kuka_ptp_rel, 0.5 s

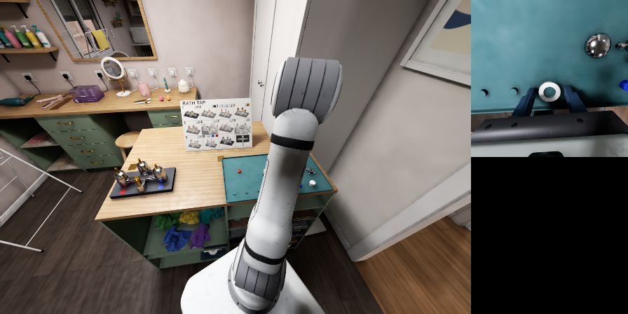R joints 50 20 132 0 29 -28, 303 -289 22, -1 0 -100, -37 -93 0, 54. Torso joints 480. Base. Head -31 43. Camera -5 107 657, 63 -38 -68, -51 -86 0

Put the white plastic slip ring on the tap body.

PTP_REL {A1 -0.01, A2 0.00, A3 -0.08, A4 0.00, A5 0.13, A6 0.00}
GRIP(30.9)
